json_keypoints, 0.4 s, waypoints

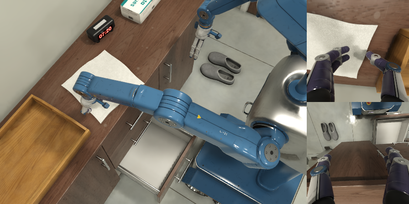R 503 -209 803, 0 -1 -100, 1 100 -1, 126, tips 0 -75 146, 12 74 147, -12 74 147. L 726 322 851, 17 -8 -98, 5 100 -7, 40, tips 0 29 145, 12 -28 147, -12 -28 147. Camera 213 629 1955, 25 -36 -90, -85 -53 -2
{"right": {"points": [503.4, -208.1, 923.1, 502.7, -281.8, 803.5, 504.0, -135.8, 802.6], "thumb": [0.0, -74.9, 145.6], "index": [11.5, 73.7, 146.7], "middle": [-11.5, 73.7, 146.7]}, "left": {"points": [705.3, 331.8, 969.3, 727.3, 351.6, 849.2, 724.0, 292.2, 853.6], "thumb": [0.0, 28.7, 145.2], "index": [11.5, -28.0, 146.8], "middle": [-11.5, -28.2, 146.7]}}

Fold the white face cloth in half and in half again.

{"right": {"points": [503.5, -208.3, 922.9, 502.8, -282.1, 803.3, 504.1, -136.0, 802.4], "index": [11.5, 73.6, 146.8], "middle": [-11.5, 73.6, 146.8]}, "left": {"points": [706.5, 342.5, 969.4, 729.7, 361.7, 849.5, 725.5, 302.3, 854.1], "thumb": [0.0, 29.3, 145.4], "index": [11.5, -27.8, 146.8], "middle": [-11.5, -28.0, 146.7]}}
